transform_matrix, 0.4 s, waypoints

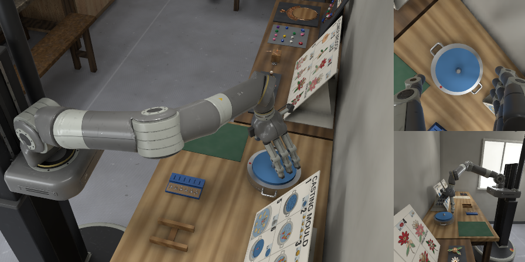R 674 273 123, 23 9 -97, 63 -77 8, 152, tips 0 -91 176, 30 89 178, 0 89 178, -30 89 178. Camera 658 -706 1122, -17 70 -69, 97 23 -1
matrix: 0.739 0.632 0.232 0.674 0.631 -0.770 0.090 0.273 0.236 0.080 -0.968 0.123; gripper: 0.152; thumb: 0.000 -0.091 0.176; index: 0.030 0.089 0.178; middle: 0.000 0.089 0.178; ring: -0.030 0.089 0.178

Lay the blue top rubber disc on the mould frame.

matrix: 0.663 0.606 0.440 0.654 0.598 -0.782 0.177 0.265 0.451 0.145 -0.880 0.168; thumb: 0.000 -0.092 0.175
